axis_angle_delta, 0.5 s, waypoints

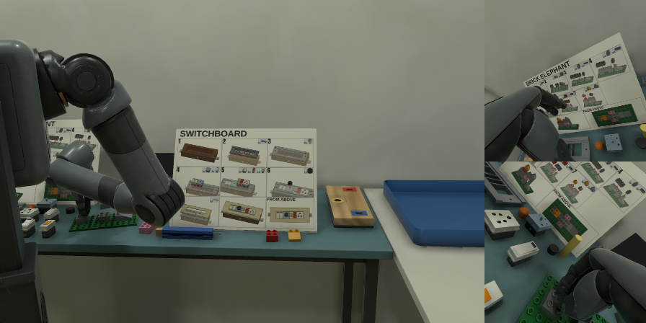R 492 -194 801, 1 0 -100, 99 -16 1, 0, tips 17 41 122, 24 53 123, 6 50 121, -13 41 63. L 602 -58 1045, 0 0 -100, -100 0 0, 96, tips 17 13 122, 29 -106 123, 6 -107 125, -18 -107 121. Base. Camera -830 -177 1286, 89 -36 -27, -38 -92 -3

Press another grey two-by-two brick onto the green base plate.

right position: -0.6 0.1 -1.4; rotation: 0.19 0.98 -0.02 0.9; thumb: 0.1 1.0 -0.3; index: 0.0 -0.5 -0.2; middle: 0.0 -0.1 0.1; ring: 0.0 0.0 -0.1
left position: 0.2 -0.1 -0.1; rotation: 0.39 0.92 -0.02 0.1
base: 0.0 0.0 0.0
